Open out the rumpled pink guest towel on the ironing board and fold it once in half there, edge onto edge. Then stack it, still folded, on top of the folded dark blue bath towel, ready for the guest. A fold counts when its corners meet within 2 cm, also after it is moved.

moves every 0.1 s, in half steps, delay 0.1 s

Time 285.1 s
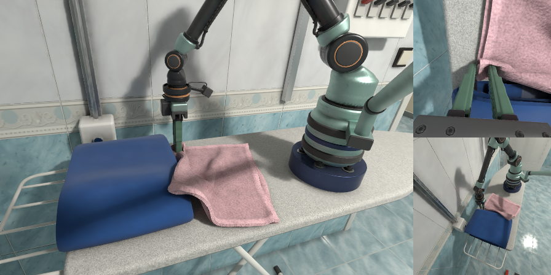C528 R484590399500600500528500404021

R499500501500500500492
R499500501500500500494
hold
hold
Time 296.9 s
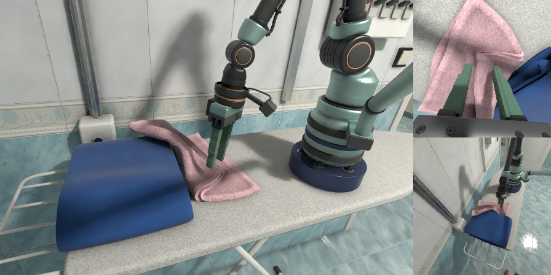C528 R508581368486599498446490416034

hold
hold
R500506500
R501514499499500501497
R500520497500500503500
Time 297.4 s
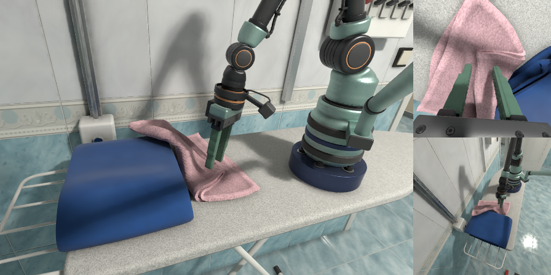C528 R508582368486599498446490416034

R500524497
R500524497500500503500
R501522496
R501520496499500501497
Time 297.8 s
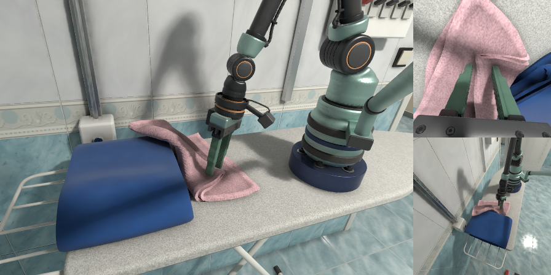C528 R508587368484599497446489416031

R500516497
hold
hold
R500502500500500500500
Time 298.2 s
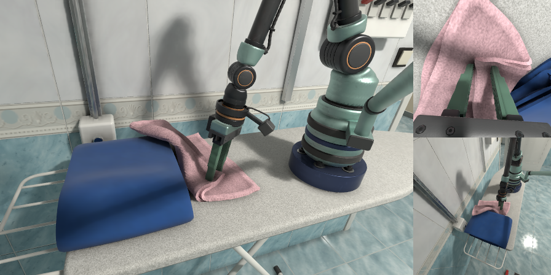C528 R508589367483598497446488417028

hold
R500502500500500500490
R500502500500500500490
R500502500500500500490
R501502499500500500490
hold
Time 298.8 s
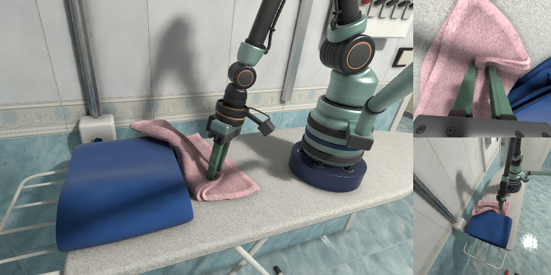C528 R508589367482598497446487417013

hold
R503502503501500499493
R503502503501500499493
R503504503
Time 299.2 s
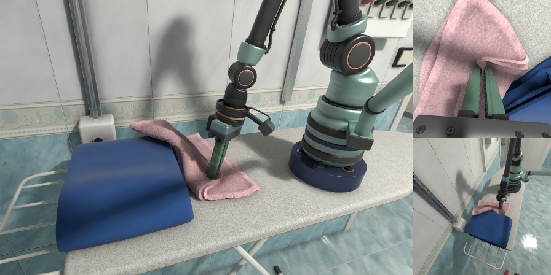C528 R508589367482598497447487416006

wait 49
R499484501501502496500
R494466497501504493500
R487452493500506492490
R483446486500508492500
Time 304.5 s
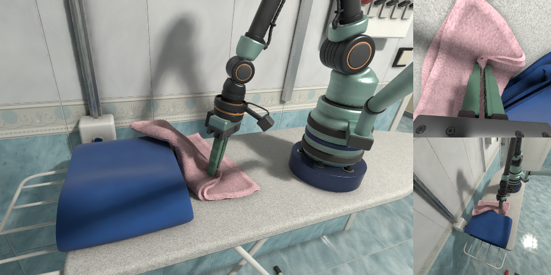C528 R507584367485599497445490417005

R482444479500510492500
R479446473500514492500
R476450468500518492500
R474454463500522492500
